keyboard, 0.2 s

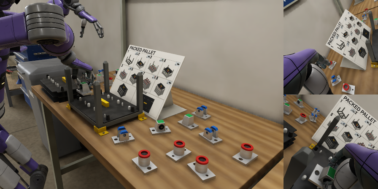R -263 325 951, 0 100 0, 77 0 63, 29, tips 15 25 124, 23 69 125, 6 69 125, -10 42 56. L -293 141 1313, 1 100 0, -99 1 14, 96, tips 15 12 123, 21 -106 124, 4 -106 125, -13 -107 122. Base. Camera 451, 0 36 93, 100 0 0

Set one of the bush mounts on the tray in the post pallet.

R> a8 f17 w8 x15
